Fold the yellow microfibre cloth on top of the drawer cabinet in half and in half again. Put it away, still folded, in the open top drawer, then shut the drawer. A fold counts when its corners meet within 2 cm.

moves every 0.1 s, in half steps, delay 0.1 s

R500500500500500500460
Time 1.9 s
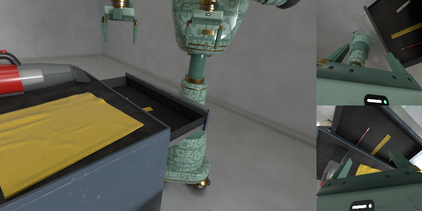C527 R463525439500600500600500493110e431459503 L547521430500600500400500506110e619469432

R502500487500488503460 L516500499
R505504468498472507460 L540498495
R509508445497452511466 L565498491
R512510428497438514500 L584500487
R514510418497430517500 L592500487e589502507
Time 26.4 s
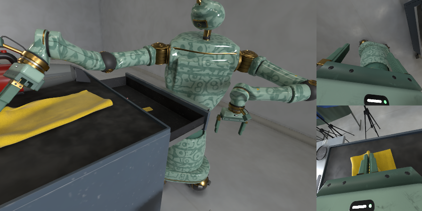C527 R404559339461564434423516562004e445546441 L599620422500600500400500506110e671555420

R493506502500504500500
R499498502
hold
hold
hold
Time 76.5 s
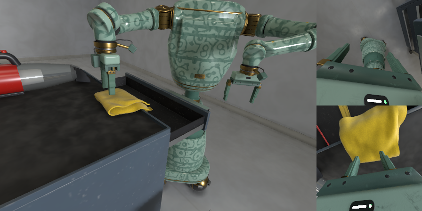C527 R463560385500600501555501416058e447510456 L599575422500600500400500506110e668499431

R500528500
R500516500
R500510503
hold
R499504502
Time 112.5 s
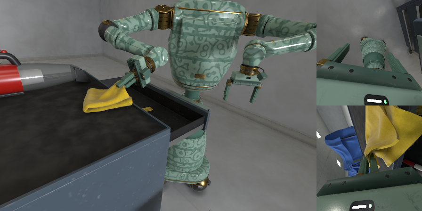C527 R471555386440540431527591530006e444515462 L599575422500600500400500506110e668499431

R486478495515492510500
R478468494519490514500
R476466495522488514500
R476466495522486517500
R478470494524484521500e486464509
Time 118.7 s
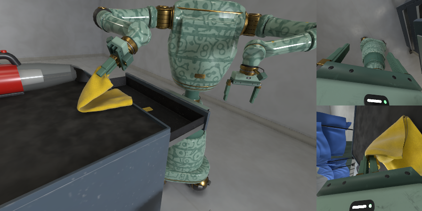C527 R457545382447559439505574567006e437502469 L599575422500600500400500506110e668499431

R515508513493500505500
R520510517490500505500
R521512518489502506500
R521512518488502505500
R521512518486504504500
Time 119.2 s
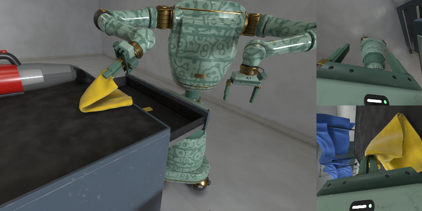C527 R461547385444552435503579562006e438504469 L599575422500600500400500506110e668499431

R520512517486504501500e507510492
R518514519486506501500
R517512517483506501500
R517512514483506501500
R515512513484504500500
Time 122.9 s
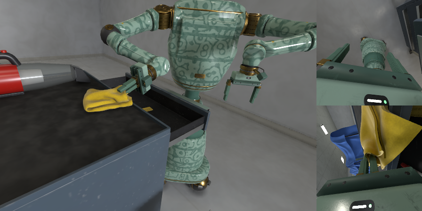C527 R472560386438531428517595526005e447519461 L599575422500600500400500506110e668499431

R500500500
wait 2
R502504504496500499500
R503506505
R505508507494502498500
R505508507
hold
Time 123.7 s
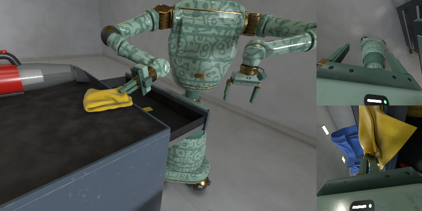C527 R473561387438530428518595523005e447521461 L599575422500600500400500506110e668499431

hold
R500500503498500499500
hold
hold
R500496500500500500514
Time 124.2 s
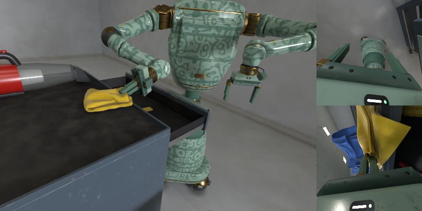C527 R473562388438529428519596522005e447521461 L599575422500600500400500506110e668499431

R502494501
R506494508
R512496516
R515496519
R518496521
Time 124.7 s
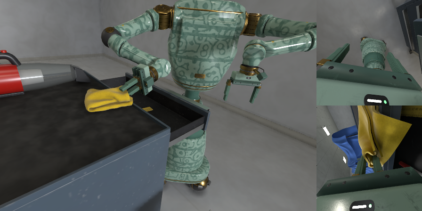C527 R474561389438529428519596522019e447522462 L599575422500600500400500506110e668499431

R521498524499500502500
R523496525499498502500
R528496529497494500500
R529496533496492502500e503512505
R528496532496492505500
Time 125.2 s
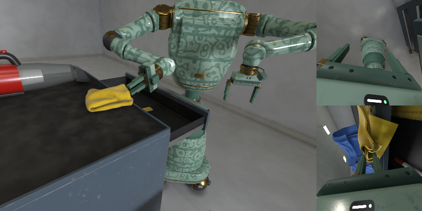C527 R480560396439529426518596522019e448526463 L599575422500600500400500506110e668499431

R526496528497494503500
R515498516
R505498507
hold
hold
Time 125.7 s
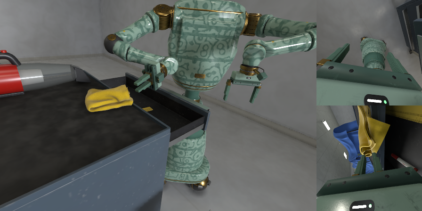C527 R485560401442526423516597521019e449529464 L599575422500600500400500506110e668499431

R497504516497492503520
R495506530493484505500
R490506533493480505500
R485506527493480505500
R478508516493480505500
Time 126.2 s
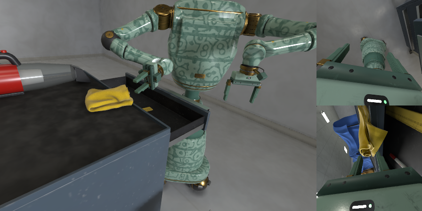C527 R483561407450521416511598518039e445526468 L599575422500600500400500506110e668499431

R476510506493480502500
R476508503496482502500e476460519
R480506504496484502500e481466515
R489504504
R496502502499496502500
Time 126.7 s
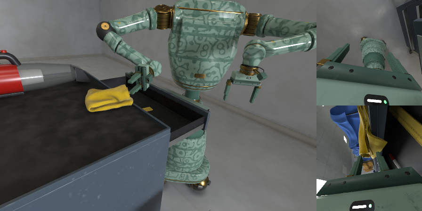C527 R478563408463516408506599515039e438516474 L599575422500600500400500506110e668499431

hold
R500498500500500500500
R498498499
R495498493
R493498486
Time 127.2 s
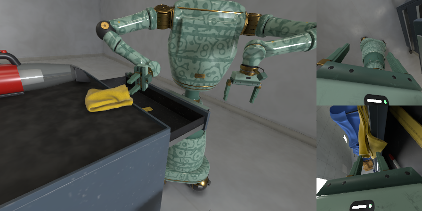C527 R477563408465515408506599514039e437515474 L599575422500600500400500506110e668499431

R492498482
R492496482
R492496482
R492496482
R493498483
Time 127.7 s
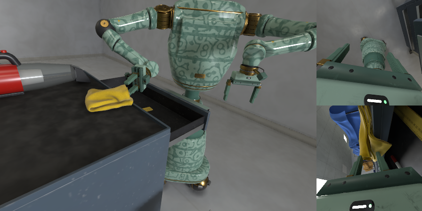C527 R475563404465515408505599514039e437514474 L599575422500600500400500506110e668499431

R493498486
R497498492
hold
R500498500
hold
R500500500500500500492
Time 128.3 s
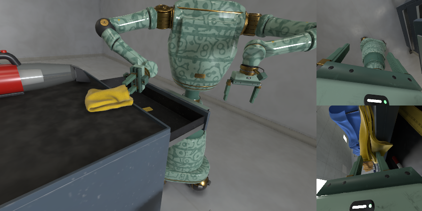C527 R474562401465516408506599515040e437513473 L599575422500600500400500506110e668499431

hold
R500500500500500500492
hold
R500498500500500500492
hold
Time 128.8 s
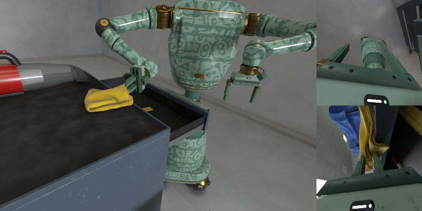C527 R474562401465516408506599515015e437513473 L599575422500600500400500506110e668499431

R499498502500500500493
hold
R502500501500500500497
hold
R500500503
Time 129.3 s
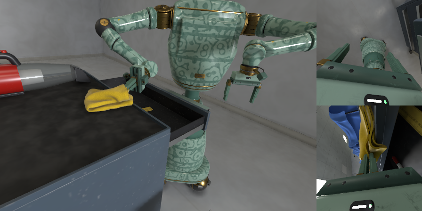C527 R474562401465516408506599515004e437513473 L599575422500600500400500506110e668499431

R499498510500494500500
R499498520500486500497
R499500528500482500500
R498502530500482500500e481490547
R498504527499482502500e482496551
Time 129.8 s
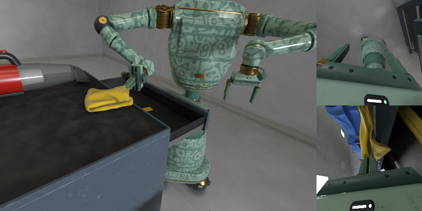C527 R474562405474516405504599515004e435510478 L599575422500600500400500506110e668499431

R497506524499484502500
R498502514500490500500
hold
hold
hold
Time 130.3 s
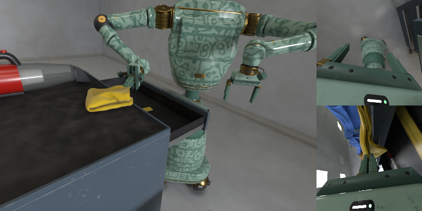C527 R473563409482516403503599516004e432509486 L599575422500600500400500506110e668499431

R502502507
R504504511500498500500
R505506512e498508511
R506504511499498502500e498512514
R503502508e499506507
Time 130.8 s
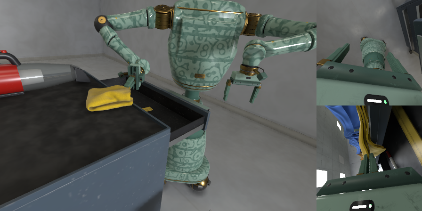C527 R474564411483516403503599516004e431510487 L599575422500600500400500506110e668499431

hold
hold
hold
R502500507500500500540
R504502514500500500540
R503504524500500500540
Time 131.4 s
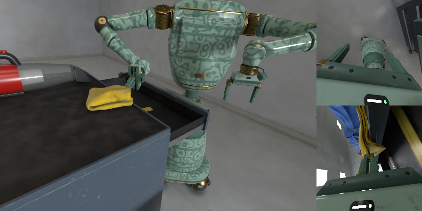C527 R475565411484516403502599515006e431511488 L599575422500600500400500506110e668499431

R503504530500500500530
R500508527498504499500
R497514519497510500500
R492520506497516500500
R489524498499520502500
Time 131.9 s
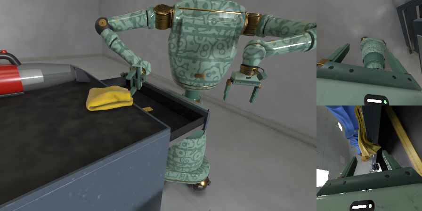C527 R475566418482515403503599515075e432513489 L599575422500600500400500506110e668499431

R493516496499514502500
hold
hold
hold
R495502488500508500500
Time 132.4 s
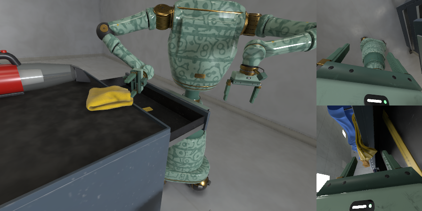C527 R473570418472514405504599513075e434518486 L599575422500600500400500506110e668499431

R491504476500514500500
R489506470500516500500
R489504470500516500500
R491502474
R490500478500504500500e503496484
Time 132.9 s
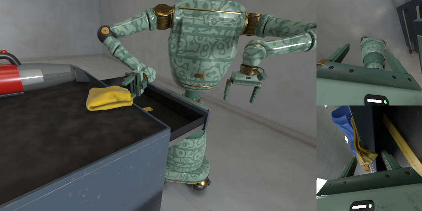C527 R471571412461514409505599513075e437521481 L599575422500600500400500506110e668499431

R490500478
R488500477
R490498478
R490498481
R495496488
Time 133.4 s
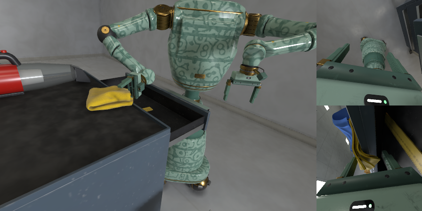C527 R469572405460513409505599512075e437520478 L599575422500600500400500506110e668499431

R500490497
R505488504
R508488507
R509486508
R509486508
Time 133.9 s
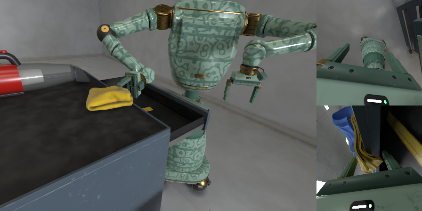C527 R469570404460514409506599513075e437519479 L599575422500600500400500506110e668499431

R509486508
R508486509
R508486509
R508488507
R505492504
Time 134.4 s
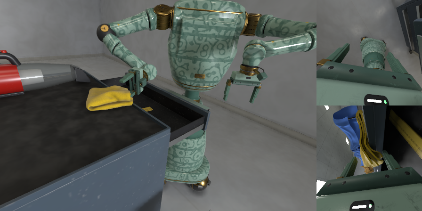C527 R471566406460514409505599513075e436519480 L599575422500600500400500506110e668499431

hold
hold
hold
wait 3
R502492501
R502486504
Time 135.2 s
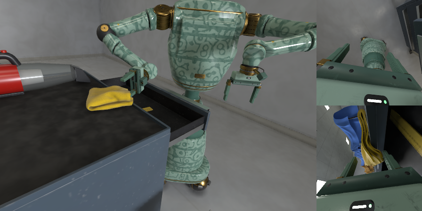C527 R471565407460514409505599513075e436519480 L599575422500600500400500506110e668499431

R503482505
R503482505
R502482504
R502484504
R502490501
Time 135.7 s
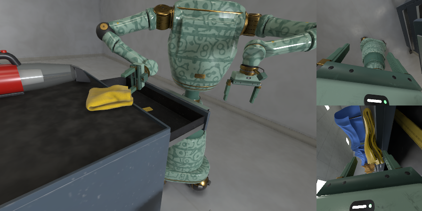C527 R472561408460514409506599513075e435517481 L599575422500600500400500506110e668499431

hold
hold
hold
R500508503500500500460
R500516503500500500460
R500520503500500500460e505504491
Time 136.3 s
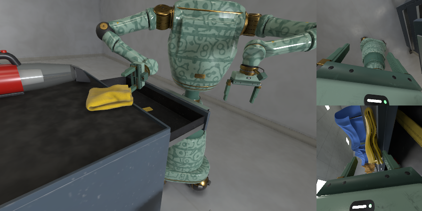C527 R472561408460514409506599513057e435517481 L599575422500600500400500506110e668499431

R502520501500500500466
R502520501
R500518503
R499512502
R500504500
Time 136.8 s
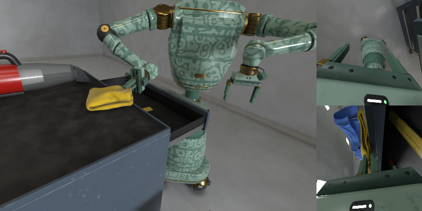C527 R472566408460513409506599512009e437519480 L599575422500600500400500506110e668499431

hold
hold
hold
R498488499507498498500
R495476496514498493500
R495464493521498492500
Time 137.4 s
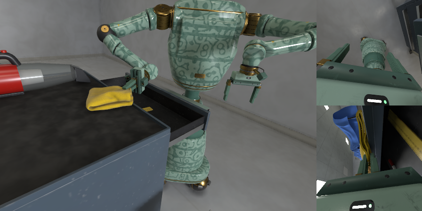C527 R472566408460514409506599513009e436519480 L599575422500600500400500506110e668499431

R497458492525498490500
R497454492526496488500
R497452492526494488500
R497448492525492490500
R498444493525490490500
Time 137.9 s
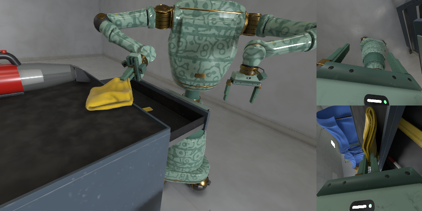C527 R471555406465538414514593535009e431507486 L599575422500600500400500506110e668499431

R498440493524488491500
R501438493524488491500
R504440493522486493500
R508442494522482496500
R515448498520476496500
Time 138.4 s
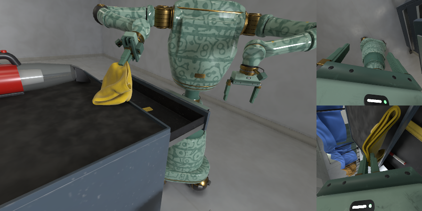C527 R471539404477557421516582555009e429497494 L599575422500600500400500506110e668499431

R523450501518472497500
R527454505515470498500
R530456505514468499500
R529458504514468499500
R531460504513468501500
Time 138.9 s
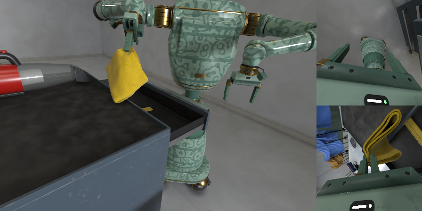C527 R476528404495568427504573568009e428494497 L599575422500600500400500506110e668499431

R539470504510468501500
R546482505509466502500
R547492504507466501500
R551498505506466502500e504490480 Le500502500
R550500507504466501500
